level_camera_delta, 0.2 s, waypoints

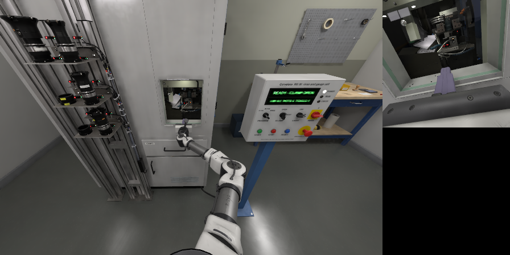R -52 494 807, -1 0 100, 100 2 1, 0. Base. Head 0 34. Camera 623, 0 57 82, 100 0 0

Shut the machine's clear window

R499500507499500500500 B501500500
